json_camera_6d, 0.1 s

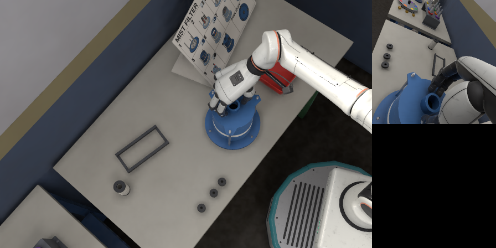R 158 -63 1331, 9 31 95, -92 40 -4, 52, tips 22 29 177, 33 103 178, 9 102 178, -14 57 94, -30 55 85. Camera 2308, -9 -31 -95
{"arm": {"position": [0.158, -0.063, 1.331], "rotation": [0.389, 0.864, -0.319, -0.917, 0.398, -0.042], "gripper": 0.052, "thumb": [0.022, 0.029, 0.177], "index": [0.033, 0.103, 0.178], "middle": [0.009, 0.102, 0.178], "ring": [-0.014, 0.057, 0.094], "little": [-0.030, 0.055, 0.085]}}

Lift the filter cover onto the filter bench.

{"arm": {"position": [0.158, -0.062, 1.331], "rotation": [0.389, 0.864, -0.319, -0.917, 0.398, -0.042], "gripper": 0.044, "thumb": [0.022, 0.033, 0.177], "index": [0.033, 0.098, 0.178], "middle": [0.009, 0.097, 0.178], "ring": [-0.014, 0.057, 0.094], "little": [-0.029, 0.055, 0.085]}}
